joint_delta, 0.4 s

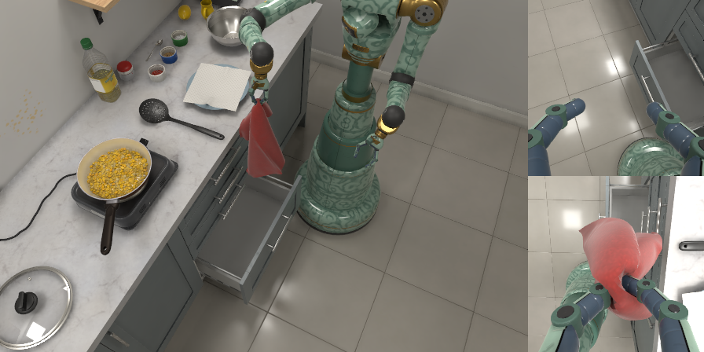R joints 65 42 -52 93 63 -101 124, 460 -195 1176, 21 0 -98, 8 -100 1, 0, tips 0 -3 98, 0 7 98. L joints 6 -1 7 109 17 -78 62, 417 151 1024, 60 -25 -76, -39 -92 0, 40, tips 0 25 97, 0 -25 97. Torso joints 580. Camera 1258 266 2193, -47 -27 -84, -45 89 -3

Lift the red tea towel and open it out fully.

R500500500500500500500501t500526480i500467474 L500500500500500500500501t500500500i500500500
